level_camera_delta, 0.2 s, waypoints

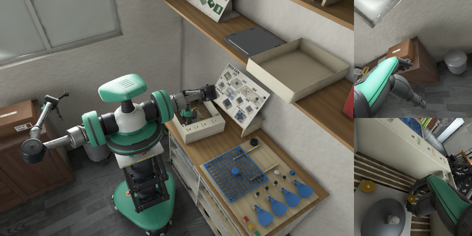R 83 1459 1282, -1 100 0, 13 0 -99, 23, tips 15 28 124, 24 66 125, 6 66 125, -10 40 66, -21 39 59. L -785 1176 1092, 0 100 0, 77 0 -64, 96, tips 15 12 123, 21 -106 124, 4 -106 125, -13 -107 122, -28 -104 102. Base. Camera 2271, 0 74 67, 100 1 0

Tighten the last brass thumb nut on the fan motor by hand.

R501500500500500500498t500503500i500501500m500503500r500500500l501500500 L501500500501500500500 B500500500
